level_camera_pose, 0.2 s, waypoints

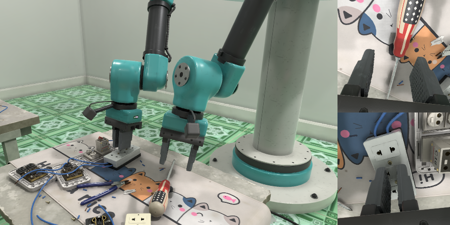R -128 324 687, -8 99 -11, -77 0 63, 13. L 22 294 538, -20 97 -16, -97 -17 17, 50. Camera 660, 0 32 95, 100 -1 0
R468581422492599489423500563013 L505573385480597484403483517050

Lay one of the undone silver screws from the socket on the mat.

L514567381480597483403483517050
